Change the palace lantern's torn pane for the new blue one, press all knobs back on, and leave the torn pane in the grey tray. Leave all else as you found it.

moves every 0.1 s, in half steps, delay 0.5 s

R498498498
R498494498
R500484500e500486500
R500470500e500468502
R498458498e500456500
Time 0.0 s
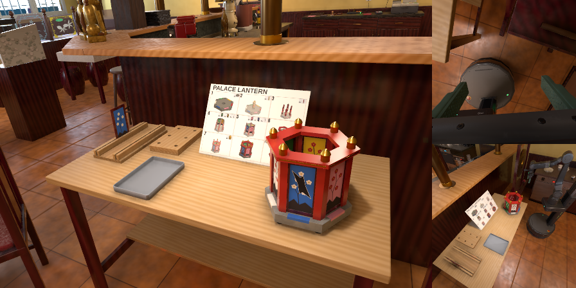C526 R649591376500600500600500494110e601495306

R498448498e498454498
R498444498e498456496
R500452500e500458498
R500458498e500460500
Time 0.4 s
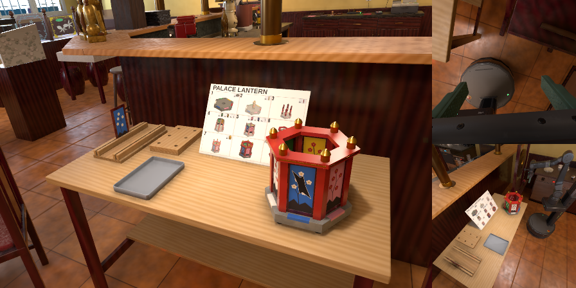C526 R649587376500600500600500494110e601492306

R498460498e500460500
R498460498e500460500
R498460500e500460500
R498460500e500460500
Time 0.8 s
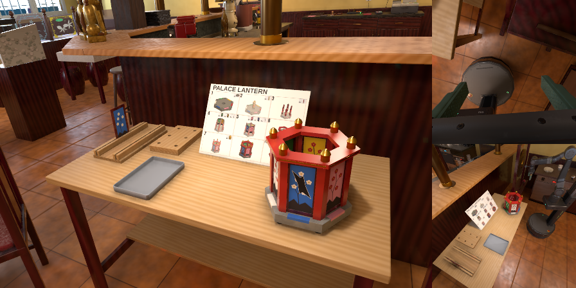C526 R649577376500600500600500494110e601485305

R498460498e500460500
R500462498e500460502
R500470498e502460504
R498484498e502472504
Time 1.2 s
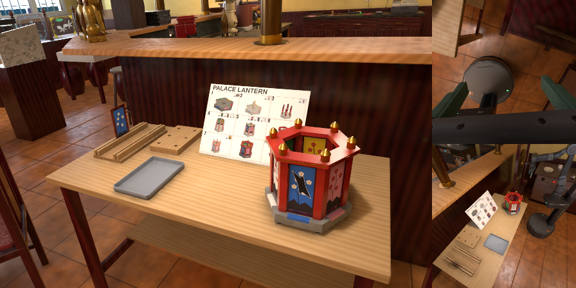C526 R649568376500600500600500494110e601474305

R498494500
hold
hold
hold
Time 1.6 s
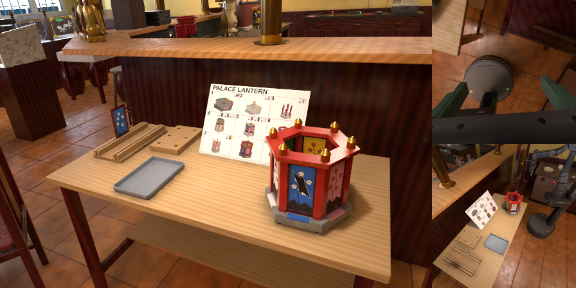C526 R649560376500600500600500494110e601467305

hold
B501503499
B502508497
B503513496
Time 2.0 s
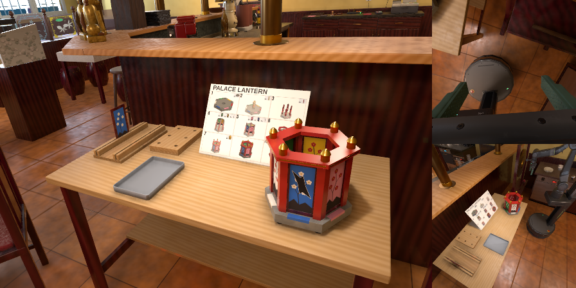C526 R649559376500600500600500494110e601464306

B504518494
B505523492
B507529491
B508533490
B509538488
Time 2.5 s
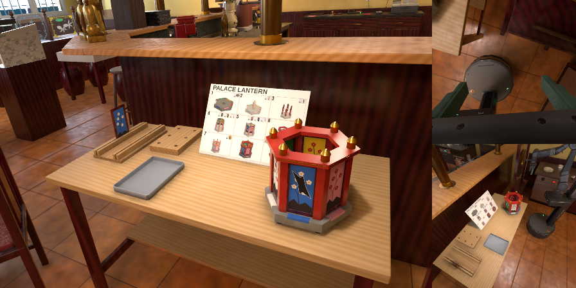C526 R648559376500600500600500493110e598464307

B510542486
B511546484
B512550483
B513554482
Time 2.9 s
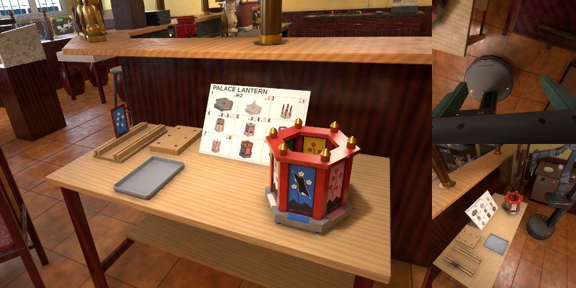C526 R641559378500600500600500491110e591464309

B514557481
B515560480
B515563479
B516566479
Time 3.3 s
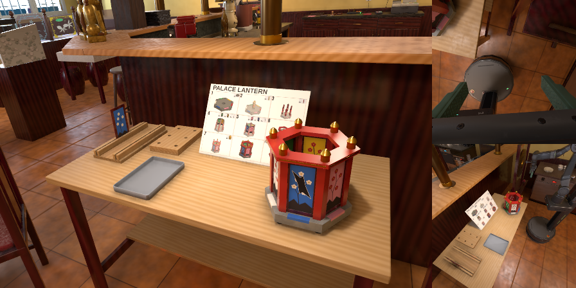C526 R628559381500600500599500487110e576464314

B517568478
B517570477
B517571476
B518572476
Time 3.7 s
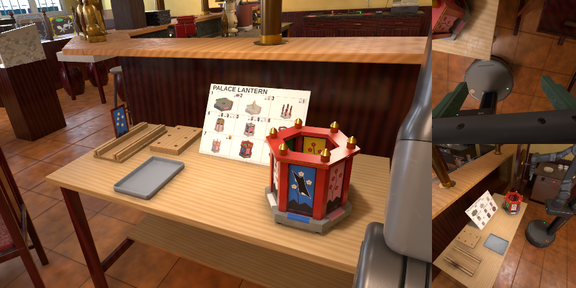C526 R611559386500600500598500481110e555464323

B518573476
B518573476
B518573476
B518573476
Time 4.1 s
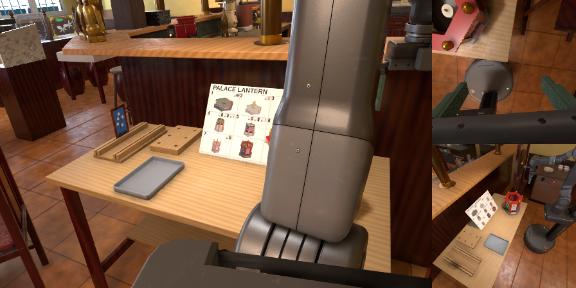C526 R590559394500600500597500475110e530464334

B518572476
B518571476
B517569477
B516567478
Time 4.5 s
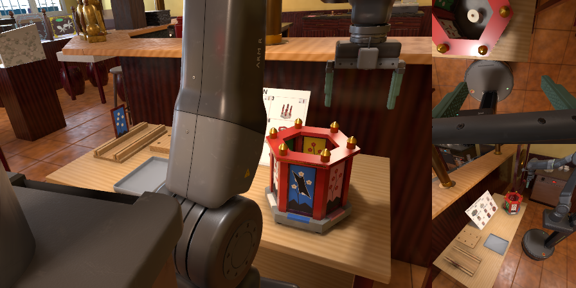C526 R569559404500600500595500468110e505464348

B516565479
B516563479
B515559480
B514556481
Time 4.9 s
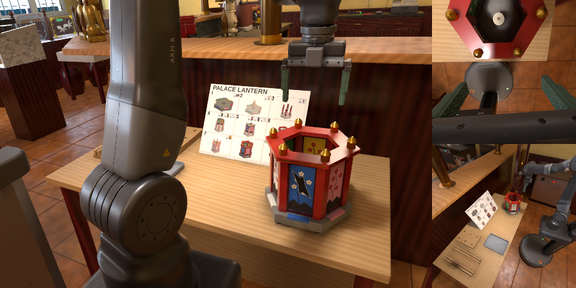C526 R546559417500600500592500460110e475464369

B512553483
B511549484
B511545485
B510541486
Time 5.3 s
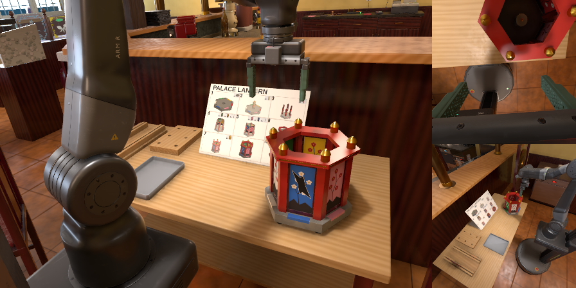C526 R530559427500600500589500455110e459464381

B509537488
B507532490
B506527491
B505521493
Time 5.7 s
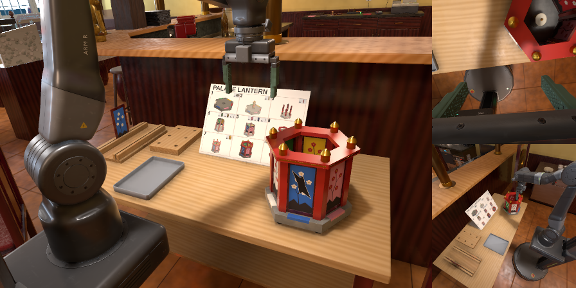C526 R515559438500600500587500450110e440464397

B504516495
B503512496
B502507498
hold
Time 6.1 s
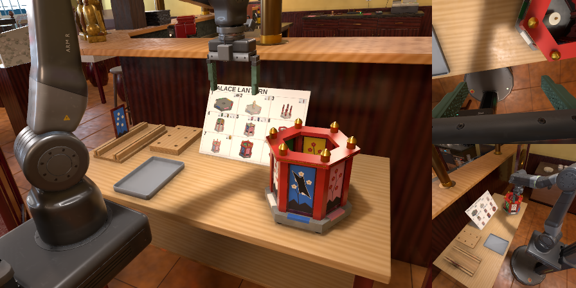C526 R506559445500600500585500447110e430464407

hold
hold
hold
hold
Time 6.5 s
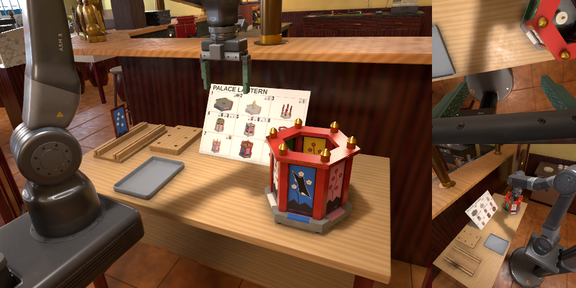C526 R503559448500600500584500446110e427464410

R513508501500504500460
R532518503500508500460
R555532506500514500460
R569540507500518500460
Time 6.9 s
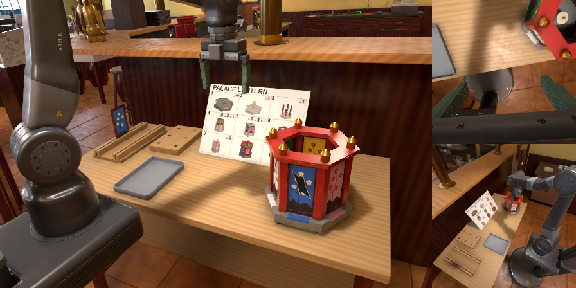C526 R503559448500600500584500446110e427464410

R578544507500520500466
R578542509499522498500
R577542510499520498500
R569542508501518497500
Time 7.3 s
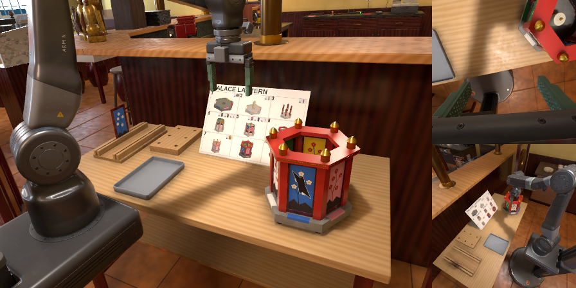C526 R509563449500600500581500441078e433466414

R554532504502516499500
R536520502502510499500
R517508499499504498500
R504502498499502498500
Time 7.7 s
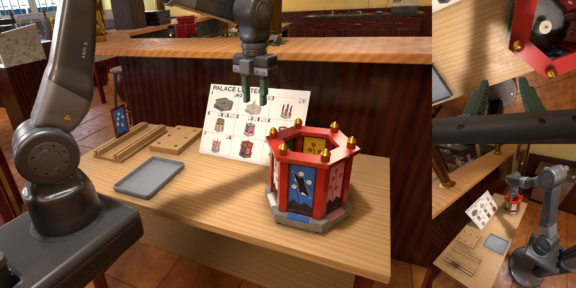C526 R524571451500600499572500431044e445471420

hold
R496498500
hold
hold
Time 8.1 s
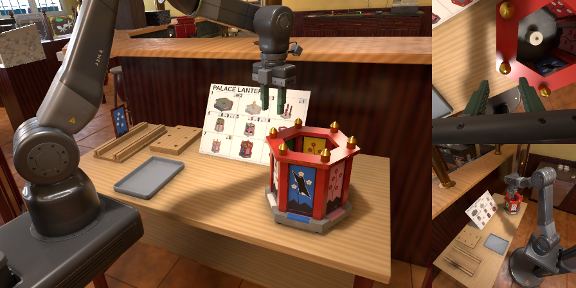C526 R536578452500600500565500424044e457479424

R496496500
hold
R496496500
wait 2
R497522499
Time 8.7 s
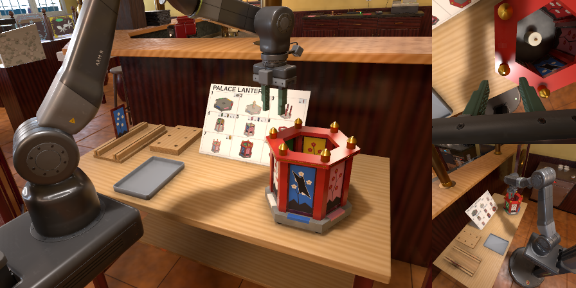C526 R536578452500600500565500424044e457479424

R498546496
R499562498
R499566498
R497558499
R497544499
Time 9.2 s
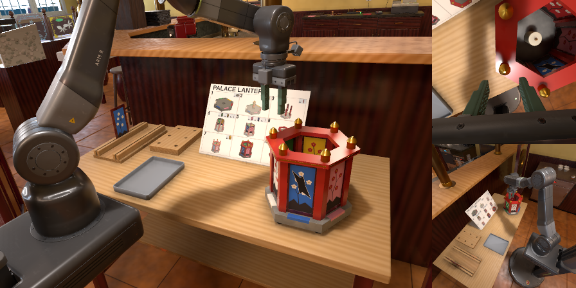C526 R535578452500600500565500424044e457478424

R497522499
hold
hold
R496498500500500500460
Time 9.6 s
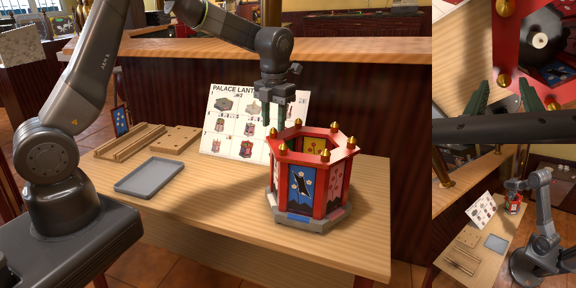C526 R536592452500600500565500424044e461482427

R496498500500500500460
R497498499500500500460
hold
R497498499500500500460
R497498499500500500476
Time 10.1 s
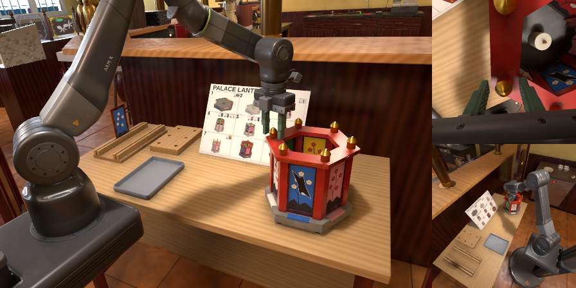C526 R536596452500600500565500424044e464484428

R497498499500498500500
R497498499500492500500
R497496499500484500500
R497494499500474500500
R497490499500466500500
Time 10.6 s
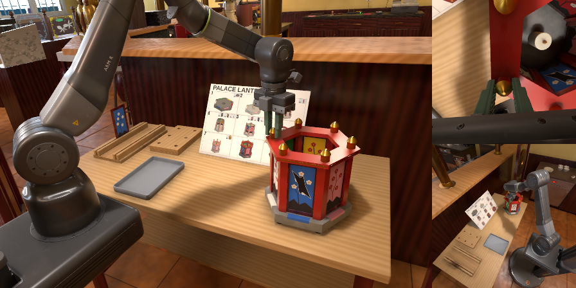C526 R536596452500600500565500424023e464484428

R498486501500462500500
R498484501501464497500
R497492499502472499500
R497494499500482500500
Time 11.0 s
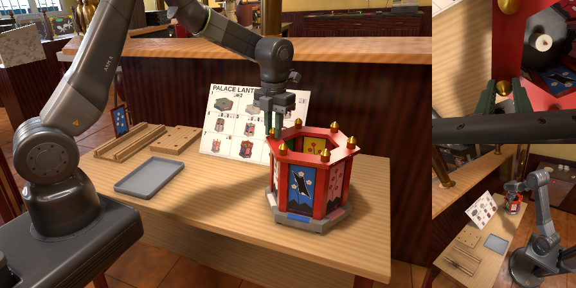C526 R536596452500600500571500429023e464484428

R497496499500490500500
hold
hold
R496476500
